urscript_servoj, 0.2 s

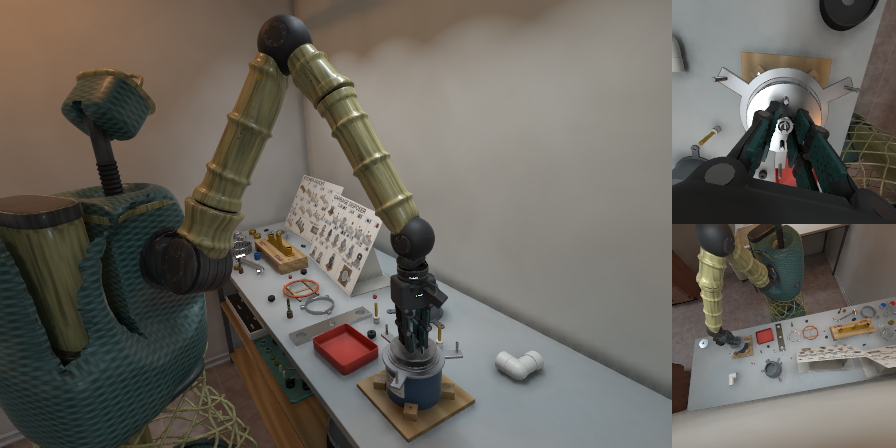R joints 159 16 -75 130 30 -33 33, 216 -688 154, 0 0 -100, -72 69 0, 21. Torso joints 530. Base. Camera -473 -921 667, 82 48 -32, 49 -87 -7
servoj([2.7763, 0.2847, -1.3040, 2.2625, 0.5243, -0.5722, 0.5758])
rq_move(208)
set_torso([0.530])
set_base([0.000, 0.000, 0.0000])

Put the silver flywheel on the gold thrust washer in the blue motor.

servoj([2.7767, 0.2870, -1.3033, 2.2639, 0.5247, -0.5685, 0.5749])
rq_move(176)
set_base([0.000, 0.000, -0.0003])
